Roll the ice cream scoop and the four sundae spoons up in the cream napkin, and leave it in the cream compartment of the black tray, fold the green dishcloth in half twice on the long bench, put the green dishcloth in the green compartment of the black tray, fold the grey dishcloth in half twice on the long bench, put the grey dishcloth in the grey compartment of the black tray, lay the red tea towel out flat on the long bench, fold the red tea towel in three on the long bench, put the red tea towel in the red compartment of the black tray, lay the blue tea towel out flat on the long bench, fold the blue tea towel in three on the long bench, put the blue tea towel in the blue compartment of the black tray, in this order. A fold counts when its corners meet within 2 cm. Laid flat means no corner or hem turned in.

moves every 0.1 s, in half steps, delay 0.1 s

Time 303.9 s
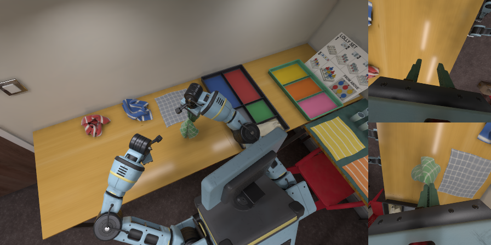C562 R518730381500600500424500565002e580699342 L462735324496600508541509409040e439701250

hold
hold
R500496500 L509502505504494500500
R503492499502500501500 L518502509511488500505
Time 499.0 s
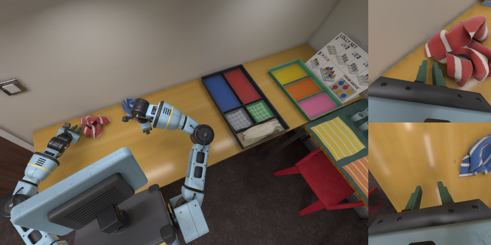C562 R458738364500600500460500592040e529703341 L345773383501562578584542465014e332730264

L496492500494522526500
L494492504494522526495
L495494507496522526500
L497498507496522526500
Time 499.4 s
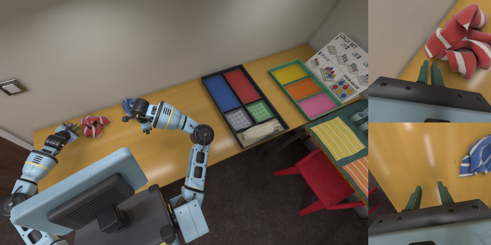C562 R458738364500600500460500592040e529703341 L344771383501565576567556451009e333727265

L496500511494522526500
L498502516494524526500
L498504521494524526500
L500506522495524524503
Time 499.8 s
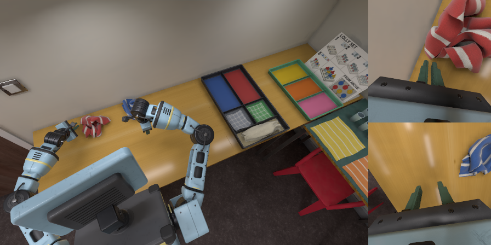C562 R458738364500600500460500592040e529703341 L343771386501568573545565439009e336727269

L502506522495524524503
L501508524495524524495
L501508526494524526500
L501508524495524524500
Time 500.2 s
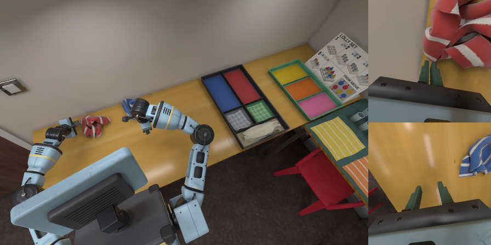C562 R458738364500600500460500592040e529703341 L343773391502571570521568430004e343728275

L501506520496520520500
L499506513497512514500
L499506508499506508500
L499508504
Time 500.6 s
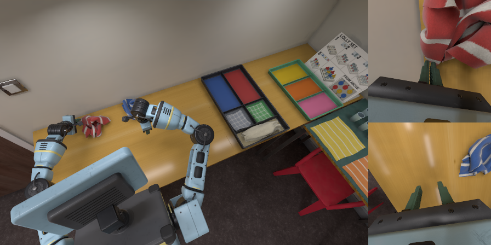C562 R458738364500600500460500592040e529703341 L343774395501574567500567426004e351730281

L500510500
L500512500
L500512500
L499508502
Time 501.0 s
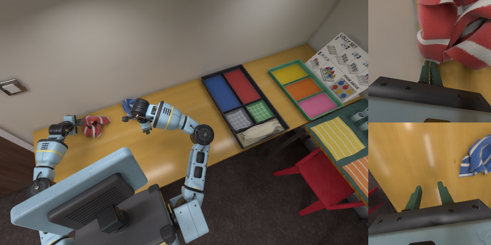C562 R458738364500600500460500592040e529703341 L343777395501574567499567426004e352731282

hold
L500500500
hold
hold
hold
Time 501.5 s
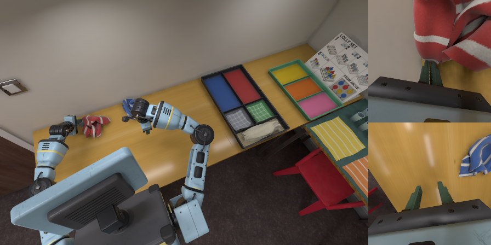C562 R458738364500600500460500592040e529703341 L343778395501574567499567426004e352731282

hold
L500504500
L500506500
L500508500498500499500
L501510498498500499497
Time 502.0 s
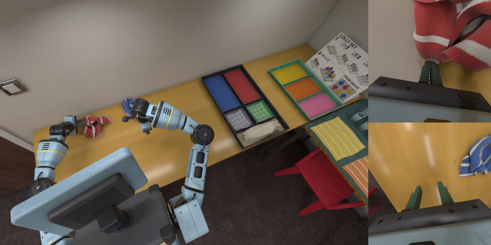C562 R458738364500600500460500592040e529703341 L343778395500574567499567426004e352732282

L500510496
L499508491500500500506
L497506486
L496508483
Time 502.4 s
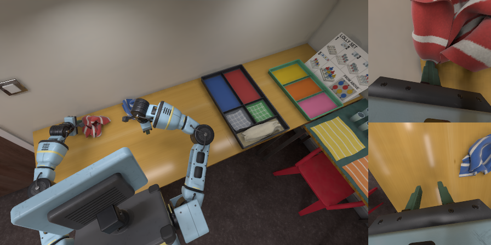C562 R458738364500600500460500592040e529703341 L343778395501574568499568426002e351732281

L496508481
L495506481
L497506480
L498506482
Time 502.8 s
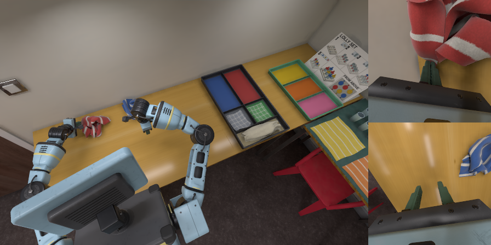C562 R458738364500600500460500592040e529703341 L343778391501574568499568426001e345731277

L498506484
L499506487
hold
hold
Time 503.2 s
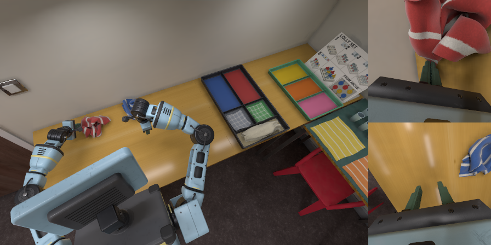C562 R458738364500600500460500592040e529703341 L342778388501574568499568426001e342730274

L499506497
hold
hold
L497506492
L494506483
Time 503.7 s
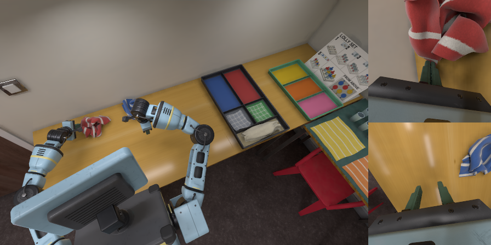C562 R458738364500600500460500592040e529703341 L343778387501574568499568426001e341730274

L491506473
L489506468
L488506465
L490504466e474488473
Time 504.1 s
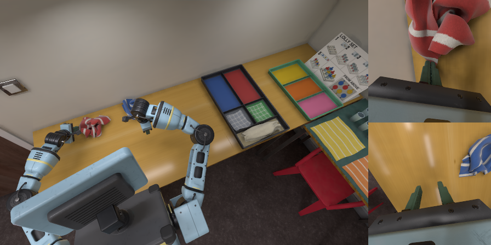C562 R458738364500600500460500592040e529703341 L341778382501574568499568426001e337729269

L490506464
L490506464
L488506465
L487506467
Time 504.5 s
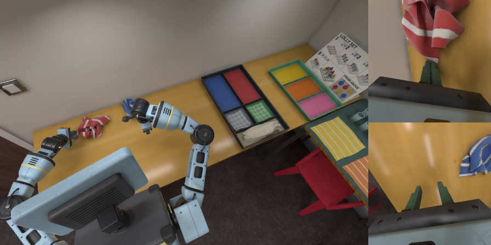C562 R458738364499600500460500592040e529704341 L339778375501574568499568426001e331727262

L489506468
L490508466
L492506465
L491506462
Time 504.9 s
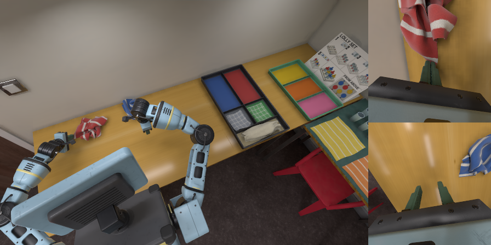C562 R458738364499600500460500592040e529704341 L337778368501573568499568427001e327726256

L490504466
L487504467
L490502466
L488502463
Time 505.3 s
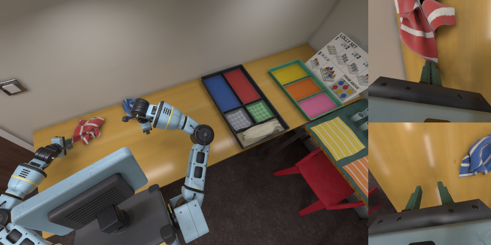C562 R458738364500600500460500592040e529704341 L335778361501574568499568426002e323726249

L489504461
L489504461
L490504464
L490502466e490490470
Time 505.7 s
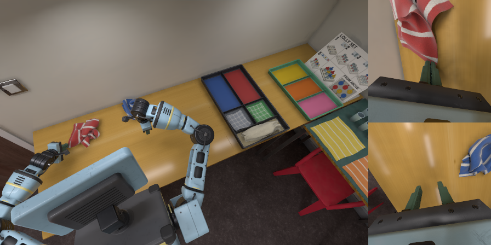C562 R458738364500600500460500592040e529704341 L333778353501574568499568426002e320726241

L492504471e492490476
L495504481e495500485
hold
L499504497
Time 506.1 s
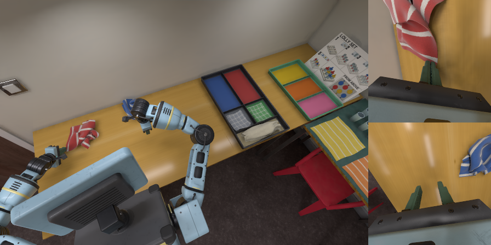C562 R458738364500600500460500592040e529703341 L332778347501574567499567426002e318725236

hold
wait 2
L498492499498500499507
L498480499498500499512
L499464497
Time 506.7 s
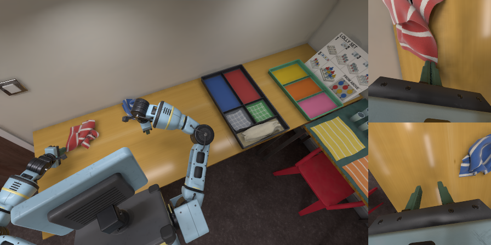C562 R458738364500600500460500592040e529703341 L332778347501574567499567426006e318725235

L500456496497500501505
L498460495489502502500
L500470496477502504504
L497476497471502504500
